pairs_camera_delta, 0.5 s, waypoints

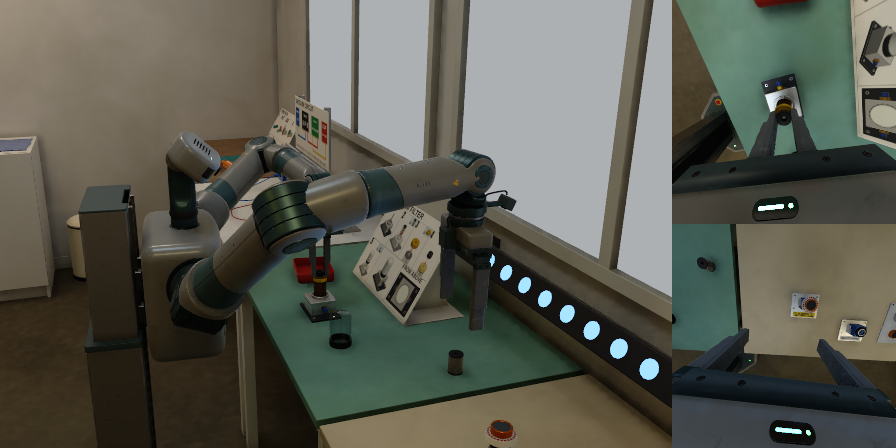R 232 154 1295, 0 95 31, 23 31 -92, 128. L -47 139 2015, 0 95 31, 98 -7 20, 25. Base. Camera 890, 0 -95 -31

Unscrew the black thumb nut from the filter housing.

R: position x=+0 y=+0 z=+0 | L: position x=+0 y=-4 z=-1 rotation rx=+0.0 ry=+6.5 rz=+2.2 grip=+11 | base forward=+0 left=+0 turn_left=+0.0
